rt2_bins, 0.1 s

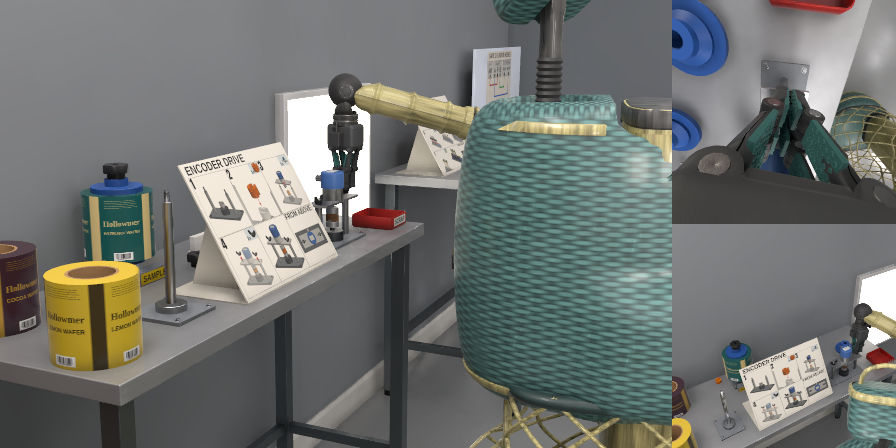R 560 -650 144, 0 1 -100, -92 38 0, 3. Camera 16 1579 519, 24 -95 -21, -97 -25 0

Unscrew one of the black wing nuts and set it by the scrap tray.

0 128 128 128 127 128 167 255
